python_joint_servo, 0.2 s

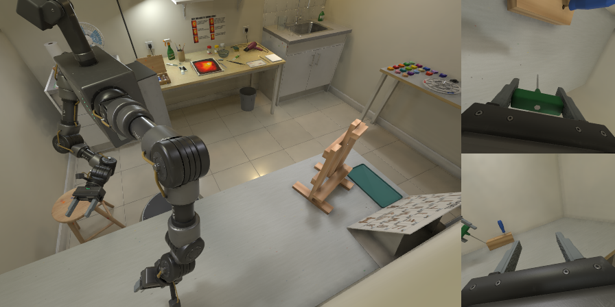R joints 36 -3 -121 89 70 -26 -154, 380 193 196, 70 71 0, 71 -70 0, 70. L joints 5 105 -76 98 14 24 -17, 289 629 191, 49 -33 -81, 73 -36 58, 75. Torso joints 885. Base. Camera 193 931 975, -46 -51 -73, -73 68 -2
right.servo_j([0.624, -0.048, -2.110, 1.557, 1.225, -0.457, -2.687])
right.gripper.move(0.070)
left.servo_j([0.085, 1.834, -1.330, 1.716, 0.253, 0.427, -0.302])
left.gripper.move(0.075)
torso.move(0.885)
base.move(0.000, 0.000, 0.000)

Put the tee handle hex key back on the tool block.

right.servo_j([0.625, -0.048, -2.110, 1.556, 1.224, -0.457, -2.685])
left.servo_j([0.093, 1.824, -1.131, 1.646, -0.070, 0.428, 0.028])
left.gripper.move(0.065)
